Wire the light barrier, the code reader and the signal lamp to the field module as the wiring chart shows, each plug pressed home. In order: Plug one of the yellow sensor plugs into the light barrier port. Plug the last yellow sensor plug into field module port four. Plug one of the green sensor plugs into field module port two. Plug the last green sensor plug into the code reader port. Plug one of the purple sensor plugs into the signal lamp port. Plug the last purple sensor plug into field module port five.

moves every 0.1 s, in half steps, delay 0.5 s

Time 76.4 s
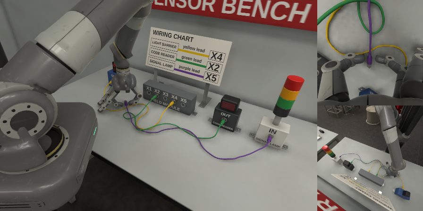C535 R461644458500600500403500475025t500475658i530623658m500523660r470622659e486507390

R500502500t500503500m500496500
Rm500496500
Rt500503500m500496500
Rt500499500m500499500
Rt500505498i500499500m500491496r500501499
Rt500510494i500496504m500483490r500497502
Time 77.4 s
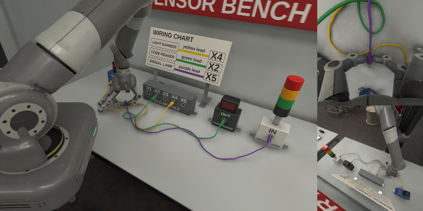C535 R461644458500600500403500475012t500480658i530623658m500515660r470622660e486507390

R506474499500504500500t500513493i500492506m500478487
R507456496499508503500i500492505r500496503
R518440487497514511500t500514493i500493505
R538430474497524523500
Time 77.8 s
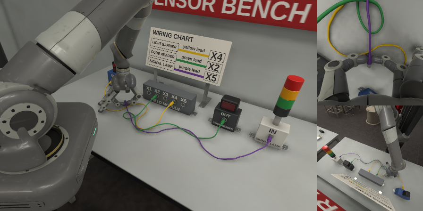C535 R460643458499600500403499475007t500482657i530617663m500513659r470616664e487507390

R566432458496532530500i500496502e556480411
R588446441496534534500i500501499e542474407
R603462435500536537500e534478410
R611478433502536536500i500498501e550502405
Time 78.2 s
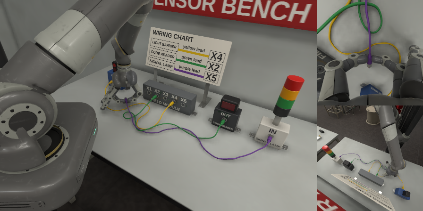C535 R462636457496600500402497479007t500483657i530608670m500513659r470607671e489503384

R616494432504534535500e568532402
R618510433505534534500e572554404
R614522445510536534500
R601532459511534533500
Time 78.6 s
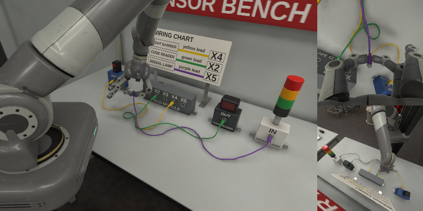C535 R477623447475597501403475503007t500483657i530605672m500514660r470608670e497497364

R585538475511532528500i500498501
R564540491511528524500
R540534502510522517500
R523526508507516512500
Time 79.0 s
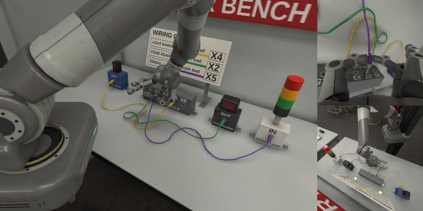C535 R501622433453587515417451526007t500483657i530602673m500514660r470608670e512507343

R511514508504510507500
hold
hold
R500500500501500497500
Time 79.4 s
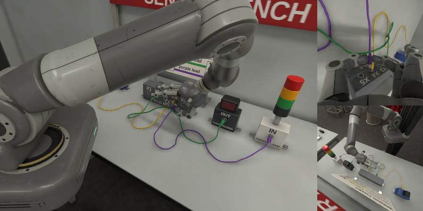C535 R518630429442574534436433537007t500483657i530601674m500514660r470608670e521524333

R500500500
hold
hold
R507500508498500501500
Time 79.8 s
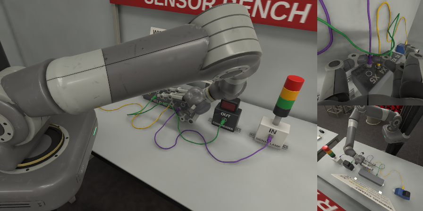C535 R520632431441570539442429539007t500483657i530600674m500514660r470608670e522528332

R513502518
R515502522499500503500
R512500516
R509500511
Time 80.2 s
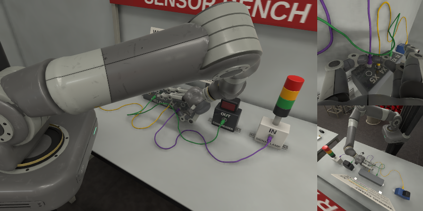C535 R520632431442571539441430539007t500483657i530600674m500514660r470608670e522527331

R506500510
R506498510
R506498510
R508498509
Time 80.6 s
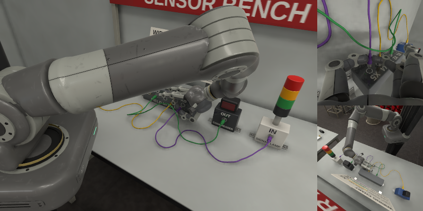C535 R522632434440570539442429540007t500483657i530600674m500514660r470608670e523530335

R510498513
R512498516
R510498517
R509500516
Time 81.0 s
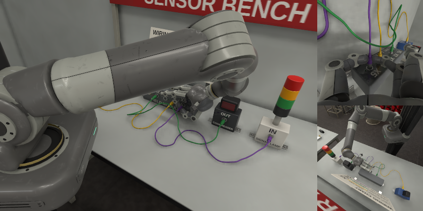C535 R524632436440570539442429540007t500483657i530600674m500514660r470608670e523531337

hold
R505498504
R498498497
R498498497
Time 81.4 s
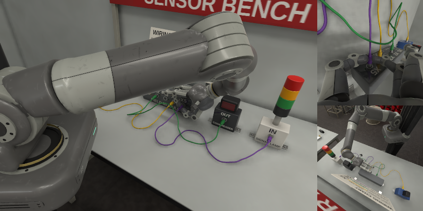C535 R525632438440570539442429540007t500483657i530600674m500514660r470608670e523532339

hold
hold
hold
hold
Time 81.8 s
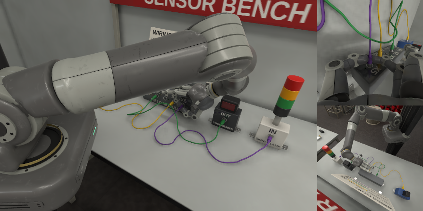C535 R525632438441570539442429540007t500483657i530600674m500514660r470608670e523531338

Rt500507497m500487494
Rt500499500m500499500
Rt500498500m500501500
Rt500497499m500502499
Rt500497499m500503499
Rt500493500i500507496m500508499r500505497
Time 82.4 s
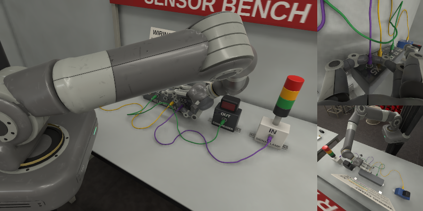C535 R525632438441570539442429540007t500483657i530600674m500514660r470608670e523531338

Rt500493501i500514491m500508500r500507495
Rt500495501i500519487m500506500
Ri500516488r500511491
Ri500511491r500509492
Ri500507494r500509492
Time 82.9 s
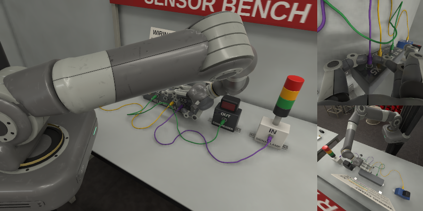C535 R525632438440570539442429540012t500480657i530600674m500516660r470608670e523531338

Rr500509492
Rt500501500r500507494
Rr500503497
Rr500505496
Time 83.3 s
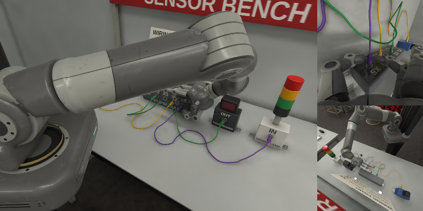C535 R525632438440570539442429540026t500474658i530619662m500524660r470616664e523531338

R504494495t500491500m500508500
R510484490m500509500r500505496
R513468483499500498500r500504496
R512452480497500495500r500502498
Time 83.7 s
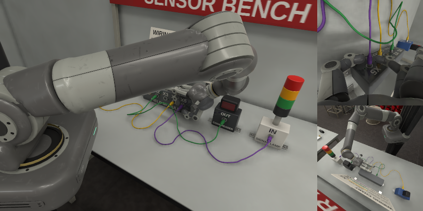C535 R525632438441570539442429540026t500474658i530624658m500524660r470621660e523531338

R500432472494500490500
R489414465489498485500
R474404455487498482500
R459404447486500480500e431382463
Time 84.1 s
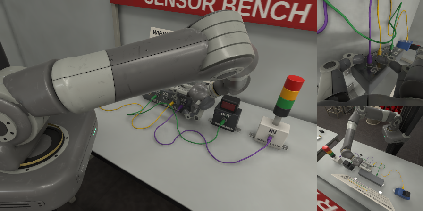C535 R526630436441570539442429540039t500468658i530624657m500530660r470623658e523529337

R450412441485500481500
R449426439486498483500
R453442446487498485500
R460460454488498486500
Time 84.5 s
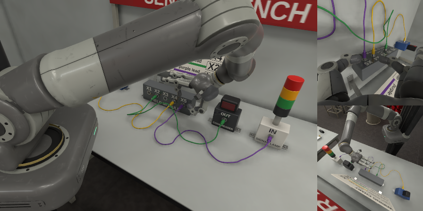C535 R526616430446576536437435543044t500465658i530624657m500532660r470625657e517515333

R467474461491498489500
R478484473494498494500
R488492484496500497500
hold
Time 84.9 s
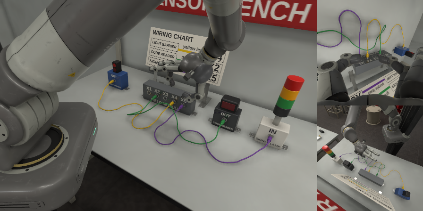C535 R517598418459587528428451549044t500465658i530624657m500533660r470625657e500490325

R499500498498500501500
hold
hold
hold
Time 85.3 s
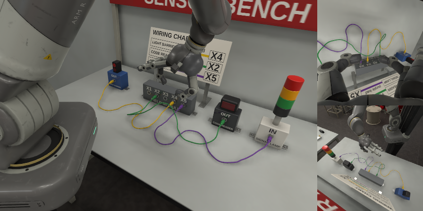C535 R509591409468592521423461551044t500465658i530624657m500533660r470625657e484477323

hold
hold
hold
hold
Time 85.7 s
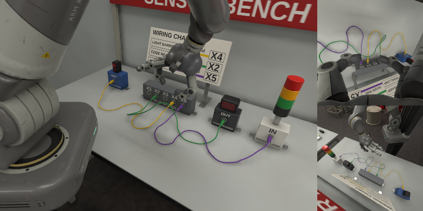C535 R509591408467592521424462552044t500465658i530624657m500533660r470625657e484477323

hold
hold
hold
hold
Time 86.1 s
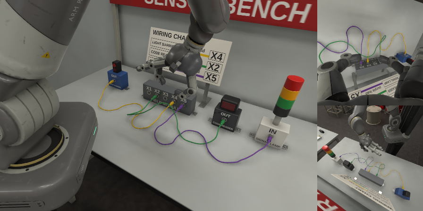C535 R509591408467592521424461552044t500465658i530624657m500533660r470625657e484477323

hold
hold
hold
hold
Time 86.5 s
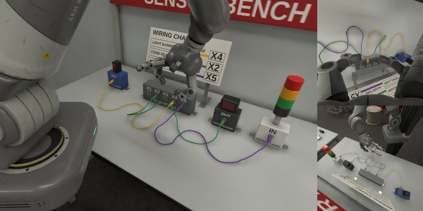C535 R509591408467592521424461552044t500465658i530624657m500533660r470625657e484477323

done
